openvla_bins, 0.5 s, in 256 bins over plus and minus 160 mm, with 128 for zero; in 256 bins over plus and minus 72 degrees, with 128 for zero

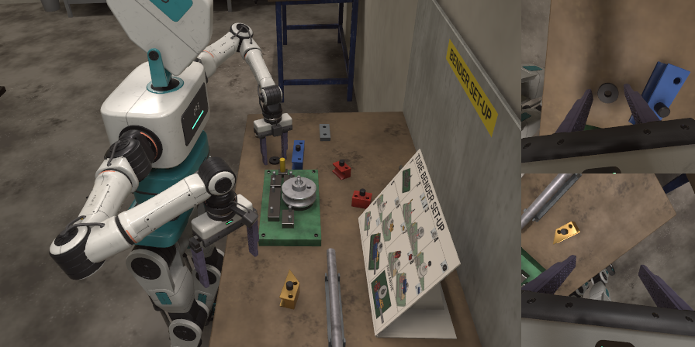R -71 210 1104, 6 79 61, -78 42 -47, 128. L 51 -55 1764, 6 80 60, 93 -25 25, 64. Base. Camera 1038, -6 -79 -60

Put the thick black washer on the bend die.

128 128 128 128 128 128 255 128 128 128 128 128 128 61 128 128 128
